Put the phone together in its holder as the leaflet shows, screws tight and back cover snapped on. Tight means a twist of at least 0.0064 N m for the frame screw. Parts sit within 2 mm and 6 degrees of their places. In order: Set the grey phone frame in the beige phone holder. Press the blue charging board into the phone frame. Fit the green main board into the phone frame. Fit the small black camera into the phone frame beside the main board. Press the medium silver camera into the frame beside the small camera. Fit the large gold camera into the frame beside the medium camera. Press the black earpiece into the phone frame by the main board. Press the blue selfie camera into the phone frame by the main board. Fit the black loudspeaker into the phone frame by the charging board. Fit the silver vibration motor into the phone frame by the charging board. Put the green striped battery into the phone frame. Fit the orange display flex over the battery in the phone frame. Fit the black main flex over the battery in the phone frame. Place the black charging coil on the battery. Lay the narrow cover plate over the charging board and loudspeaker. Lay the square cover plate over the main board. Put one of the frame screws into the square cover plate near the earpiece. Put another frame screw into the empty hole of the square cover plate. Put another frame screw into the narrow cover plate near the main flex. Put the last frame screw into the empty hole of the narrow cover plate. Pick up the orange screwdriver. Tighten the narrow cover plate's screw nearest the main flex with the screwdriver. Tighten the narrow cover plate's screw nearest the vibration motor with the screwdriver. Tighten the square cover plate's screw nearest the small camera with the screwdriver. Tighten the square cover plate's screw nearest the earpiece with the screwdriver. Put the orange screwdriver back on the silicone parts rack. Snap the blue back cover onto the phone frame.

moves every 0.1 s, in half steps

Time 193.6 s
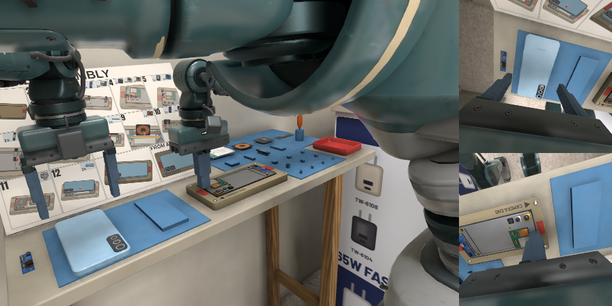C518 R484563391500600499421500439000e548514429 L440552354498600501579501561092e437491279

hold
hold
hold
hold
hold
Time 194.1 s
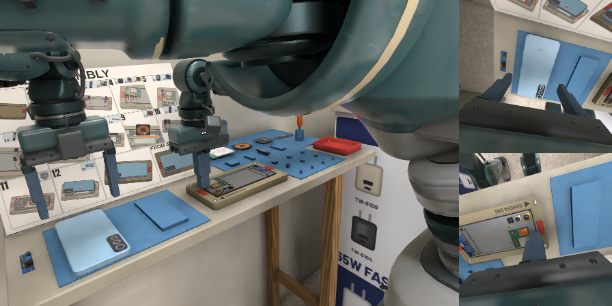C518 R484563391500600499421500439000e548514429 L440552355498600501579500561092e437491279

R500492500500500500519
R502486501
R510484507
R519486512
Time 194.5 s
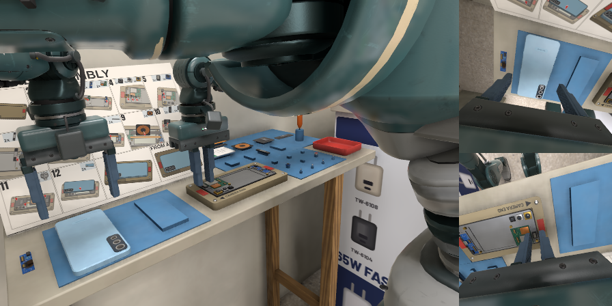C518 R485560392500600499421500439019e549513430 L440552354499600501579500561092e437491279

R523488512
R525490514
R534496521
R545500526
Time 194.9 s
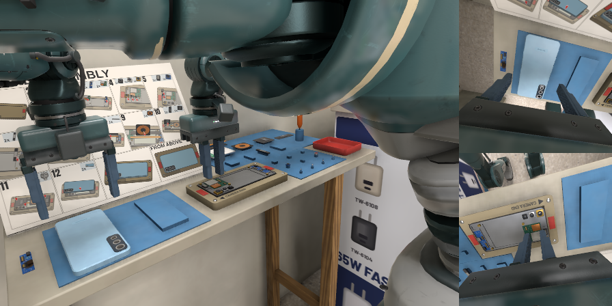C518 R491558395500600499421499439019e554512434 L440552354499600501579500561092e437491279

R552500531
R553500532
R554500531
R553502529
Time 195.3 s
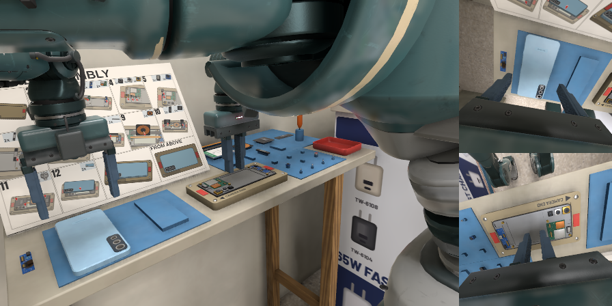C518 R502558402500600499421499439019e565513441 L440552355499600501579500561092e437491279

R552502531501500498500
R550500533
R550500533
R552502531
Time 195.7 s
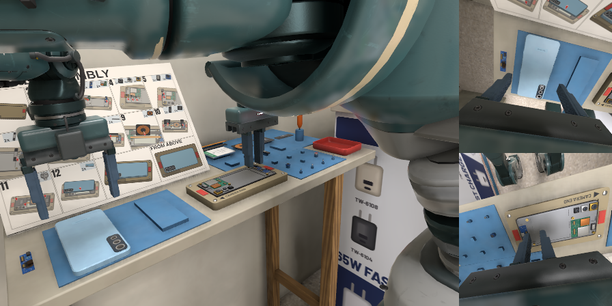C518 R513558408500600500421500439019e576513447 L440552355499600501579500561092e437491279

R550504530
R548504529
R550504530
R551504528
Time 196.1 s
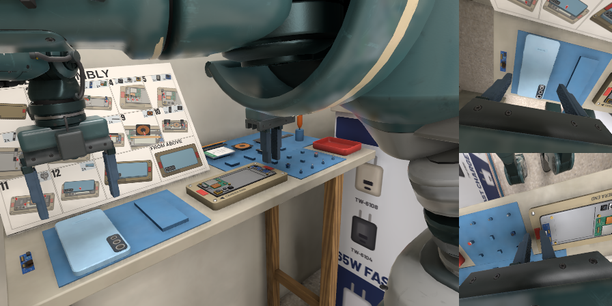C518 R523559415500600500421500439019e589513450 L440552355499600501579500561092e437491279

R542506524
R531510516
R525512514
R522512514
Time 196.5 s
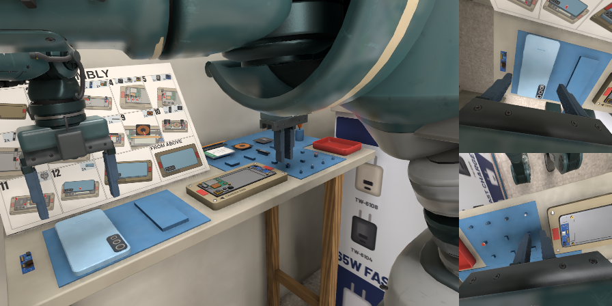C518 R530561418500600500421500439019e598513451 L440552355499600501579500561092e437491279

R514510511
R506506505
R503506502
R503506502
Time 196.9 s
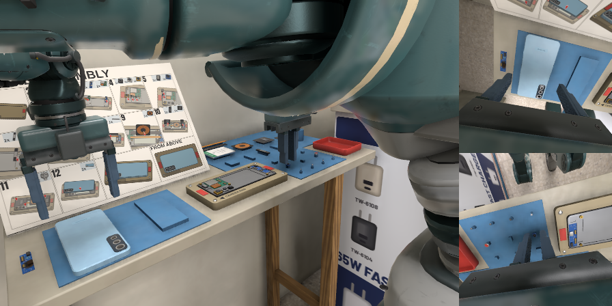C518 R533563420500600500421500439019e601513451 L440552355499600501579500561092e437491279

hold
R500502500
hold
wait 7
R503504500
